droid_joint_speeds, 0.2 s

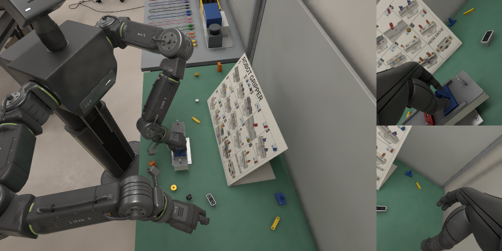R joints 103 53 -103 90 82 -54 27, 619 -251 292, 0 0 -100, 96 26 0, 66, tips 13 0 104, 20 78 106, 5 79 105, -8 34 55, -18 33 50. L joints 100 -1 -129 105 63 -77 143, 448 -10 109, -1 0 -100, -88 -48 1, 6, tips 13 -26 105, 13 -52 106, 6 -38 54, -9 -35 48, -18 -35 44. Torso joints 800. Base. Camera 708 -342 912, -29 48 -83, 90 43 -7

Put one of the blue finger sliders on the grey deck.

[0.00, 0.00, 0.00, 0.00, 0.00, 0.00, 0.00, 0.19, 0.000, 0.000, 0.000, 0.000, 0.000, 0.000, 0.000, 0.000, 0.000, 0.000, 0.000, 0.000, 0.000, 0.000, 0.000, 0.01, 0.00, 0.01, 0.01, 0.01, -0.01, -0.01, 0.87, 0.000, 0.014, 0.000, -0.001, -0.013, 0.000, 0.000, 0.003, 0.008, 0.001, 0.003, 0.006, 0.000, 0.000, 0.000, 0.000, 0.000, 0.000, 0.00]
